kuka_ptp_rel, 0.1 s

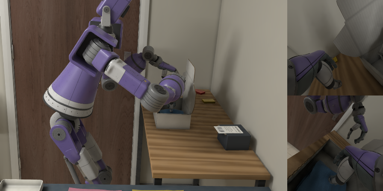R joints 79 27 -78 102 77 -52 -30, 409 78 58, 8 9 -99, -9 99 9, 42, tips 15 18 124, 21 75 125, 4 75 125, -12 76 121. L joints 18 24 12 139 19 -88 16, 424 283 128, 20 2 -98, -97 -11 -21, 42, tips 15 -18 125, 21 -76 126, 4 -75 125, -13 -76 121. Torso joints 474. Base. Camera 222 -1705 748, 2 94 -33, 100 0 6

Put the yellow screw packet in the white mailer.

R: PTP_REL {A1 0.54, A2 0.37, A3 0.68, A4 0.86, A5 0.77, A6 -0.53, A7 0.42}
R: GRIP(42.0)
L: PTP_REL {A1 0.91, A2 0.60, A3 0.40, A4 -1.65, A5 0.87, A6 0.33, A7 -0.54}
L: GRIP(64.6)
L: SET_thumb({thumb_x 0.0, thumb_y 5.5, thumb_z 0.0})
L: SET_index({index_x 0.0, index_y -5.6, index_z 0.0})
L: SET_middle({middle_x 0.0, middle_y -5.6, middle_z 0.0})
L: SET_ring({ring_x 0.0, ring_y -5.6, ring_z 0.0})
